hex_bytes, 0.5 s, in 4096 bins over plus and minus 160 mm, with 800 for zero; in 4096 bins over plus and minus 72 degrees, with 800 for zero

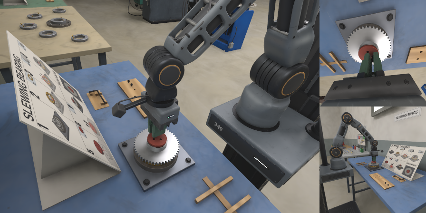R 23 381 366, 0 100 0, -55 0 83, 9. Base. Camera 482, 5 63 77, 100 -8 0

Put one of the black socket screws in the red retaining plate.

7FE7EF811800800800EFD800800800
